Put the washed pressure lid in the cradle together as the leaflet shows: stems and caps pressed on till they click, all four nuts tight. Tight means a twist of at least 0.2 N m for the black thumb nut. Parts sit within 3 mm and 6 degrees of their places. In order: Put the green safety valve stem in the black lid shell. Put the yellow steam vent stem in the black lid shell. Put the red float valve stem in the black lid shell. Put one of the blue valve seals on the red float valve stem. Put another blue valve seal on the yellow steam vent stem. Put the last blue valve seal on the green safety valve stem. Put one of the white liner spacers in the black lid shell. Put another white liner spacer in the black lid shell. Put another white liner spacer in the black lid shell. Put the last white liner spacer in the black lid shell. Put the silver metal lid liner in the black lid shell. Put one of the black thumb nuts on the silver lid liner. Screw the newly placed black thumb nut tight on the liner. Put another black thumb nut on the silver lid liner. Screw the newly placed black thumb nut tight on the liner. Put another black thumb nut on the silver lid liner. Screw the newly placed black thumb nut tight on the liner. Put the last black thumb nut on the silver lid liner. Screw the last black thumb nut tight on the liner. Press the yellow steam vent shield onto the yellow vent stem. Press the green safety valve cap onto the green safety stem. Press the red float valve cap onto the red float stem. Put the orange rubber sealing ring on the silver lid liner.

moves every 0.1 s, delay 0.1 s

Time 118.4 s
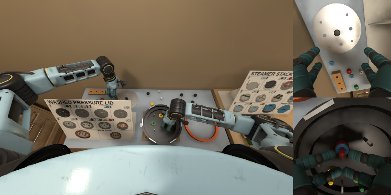C561 R527650292497600502456500410021t519481609i519518609m481509609r481491608e600588266 L445636341500600499467499406084t519549631i519449631m481449631r481549631e393560289 E500560

R517472505500507500500 L465533521501543500500t500483482i500515485m500514485r500483482e505510501
R534472511500517499500 L466532520501539500500t500486485i500515483m500516483r500486485e508512503
R550474518499527499500 L470531519501533500500t500490490i500512487m500513487r500490489e510514503
R563479522499537499500 L478527514501522500500t500497497i500508491m500509491r500496496e511512504
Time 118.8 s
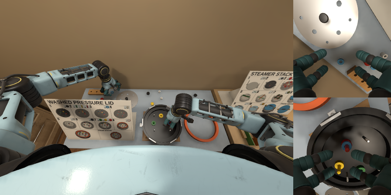C561 R533641294497600502448500414029t519477609i519522609m481522609r481478609e605583265 L434648348500600499426499433047t519530614i519467619m481466619r481531616e394563290 E500560

R569482525499543499500 L486522509501513501500t500498497i500503496m500503496r500498497
R573483524499545499500 L493513504t500499499i500502498m500502498r500498498
R573483524499544499500 L497506501t500498499i500502500m500502500r500497499
R569486522499539499500 L499501499501500500500t500499500i500501500m500500499r500499500
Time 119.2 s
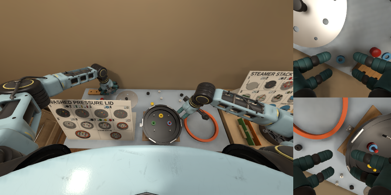C561 R555635303499600501415500448029t519477609i519522609m481522609r481477609e616569255 L427656352500600499413499450035t519525610i519474610m481474610r481526610e397567291 E500560

R561492519499531499500 Lt500501500i500501499m500500499r500500499
R545500514499520499500 Lt500501500i500500499
R529507509500510499500
R515507504
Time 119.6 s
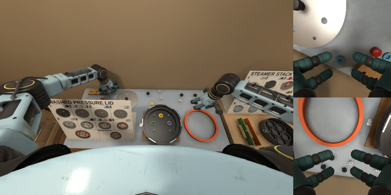C561 R575632309500600500401500483029t519477609i519522609m481522609r481477609e620559249 L427657353500600500413500450034t519525610i519475610m481475610r481525610e397567291 E500560

hold
R501501499 L499499499
hold
R499500499500500500500
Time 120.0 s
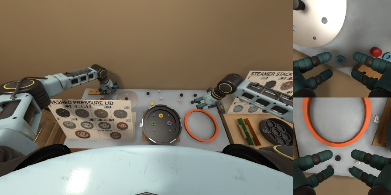C561 R581634311500600500401500488029t519477609i519522609m481522609r481477609e620558248 L427657353500600500413500450034t519525610i519475609m481475609r481525609e397567291 E500560

hold
L500501499
L501509501
L502517503500499500500
L502524505500498500500
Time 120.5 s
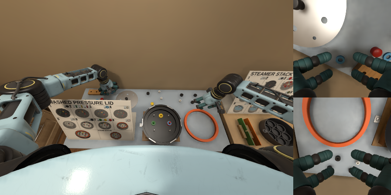C561 R581634311500600500401500488029t519477609i519522609m481522609r481477609e620558248 L427658353500600500413500450034t519525610i519475609m481475609r481525609e398568291 E500560

L501527504
L501523502
L500517500
L500509499
